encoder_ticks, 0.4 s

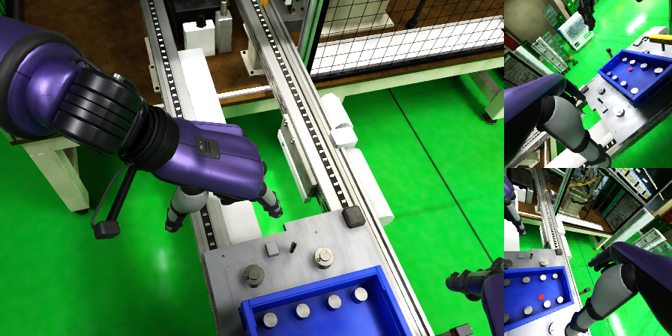R joints 6 117 9 133 87 -54 54, 597 -490 283, 0 0 -100, 100 0 0, 168, tips 26 -18 216, 37 182 218, 7 183 219, -22 184 213, -49 181 180. L joints 96 21 -87 110 68 -63 42, 658 -102 166, 1 -2 -100, -61 79 -2, 118, tips 26 16 217, 26 -181 218, 11 -76 129, -17 -71 110, -38 -68 99. Torso joints 404. Camera 382 -254 864, 48 20 -85, 48 -88 7
2118,3374,2148,3561,3033,1435,2666,168,26,-18,216,37,182,218,7,183,219,-22,184,213,-49,181,180,3140,2286,1061,3294,2819,1333,2521,118,26,16,217,26,-181,218,11,-76,129,-17,-71,110,-38,-68,99,404

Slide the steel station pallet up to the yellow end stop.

2118,3375,2148,3561,3033,1435,2666,168,26,-18,216,37,182,218,7,183,219,-22,184,213,-49,181,180,3183,2313,1098,3297,2903,1297,2482,122,26,19,216,27,-182,217,11,-76,130,-17,-71,115,-37,-69,103,403
